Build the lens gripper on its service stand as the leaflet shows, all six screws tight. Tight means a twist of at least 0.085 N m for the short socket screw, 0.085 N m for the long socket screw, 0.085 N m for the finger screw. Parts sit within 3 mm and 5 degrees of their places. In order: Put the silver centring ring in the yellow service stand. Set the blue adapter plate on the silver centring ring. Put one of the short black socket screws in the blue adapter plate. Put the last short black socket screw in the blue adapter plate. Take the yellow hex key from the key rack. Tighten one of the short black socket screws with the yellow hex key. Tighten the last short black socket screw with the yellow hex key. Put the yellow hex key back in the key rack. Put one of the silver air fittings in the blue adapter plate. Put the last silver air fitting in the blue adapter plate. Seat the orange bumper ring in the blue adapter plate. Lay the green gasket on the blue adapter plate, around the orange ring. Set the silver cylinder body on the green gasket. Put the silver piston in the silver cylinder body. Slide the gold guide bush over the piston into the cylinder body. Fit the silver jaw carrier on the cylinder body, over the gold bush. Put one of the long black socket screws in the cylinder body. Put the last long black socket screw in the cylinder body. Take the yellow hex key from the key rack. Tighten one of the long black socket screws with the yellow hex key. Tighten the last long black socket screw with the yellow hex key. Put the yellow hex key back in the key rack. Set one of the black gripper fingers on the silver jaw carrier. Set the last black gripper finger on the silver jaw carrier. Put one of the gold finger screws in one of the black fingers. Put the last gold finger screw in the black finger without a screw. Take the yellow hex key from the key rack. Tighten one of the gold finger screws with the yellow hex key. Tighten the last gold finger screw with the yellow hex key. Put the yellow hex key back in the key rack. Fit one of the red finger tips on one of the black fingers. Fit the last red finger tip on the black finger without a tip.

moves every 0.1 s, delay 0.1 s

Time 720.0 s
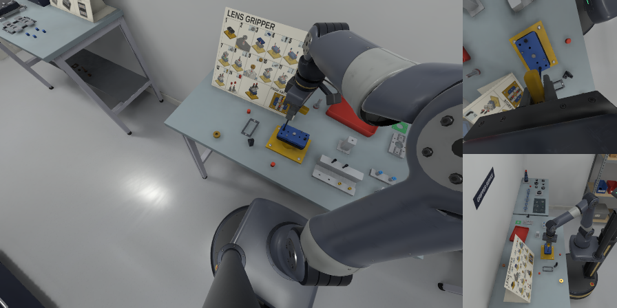C564 R553614342501600499445500417017e552524265 E530564

R501499499501443500500
R501499499501444500500
R500500500500443500500
R500500500500443500500
R500500500500447500500
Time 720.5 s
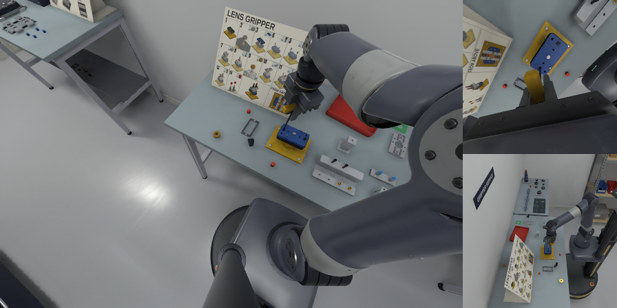C564 R553614343500600501547501412017e552524264 E530564

R501499499500467500500
hold
hold
R500500500500500500500
hold
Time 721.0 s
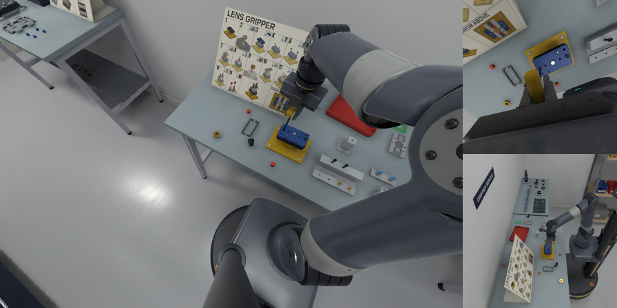C564 R553614343500600501578501437017e552524264 E530564

R500501500500503500500
R501502499500507500500
R501502499500514500500
R501501499500522500500
R500500499500527500500
